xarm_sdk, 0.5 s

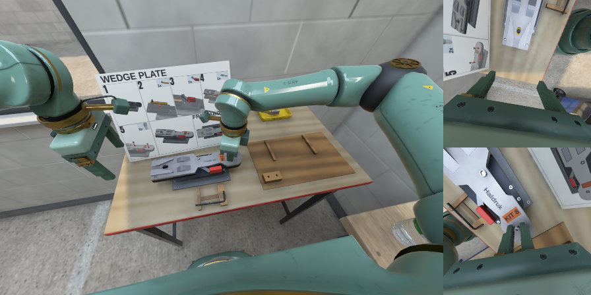R 422 -91 79, 0 0 -100, 93 -38 0, 14. L 401 219 171, 0 0 -100, -100 -1 0, 88. Base. Head -10 52. Camera 150 -12 480, 61 -11 -79, -17 -98 0
right.set_servo_cartesian([421.6, -90.5, 79.2, 179.9, -0.1, 68.0])
right.set_gripper_position(109)
left.set_servo_cartesian([401.1, 219.1, 170.6, -179.8, -0.2, -89.3])
left.set_gripper_position(679)
base.move(0.0, 0.0, 0.0)
head.move(-9.9, 52.0)

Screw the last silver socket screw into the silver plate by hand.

right.set_servo_cartesian([421.5, -90.6, 91.1, 180.0, -0.1, 70.4])
right.set_gripper_position(168)
left.set_servo_cartesian([400.9, 217.9, 170.3, -179.8, -0.2, -89.3])
base.move(0.2, -0.1, 0.0)
head.move(-9.9, 51.8)
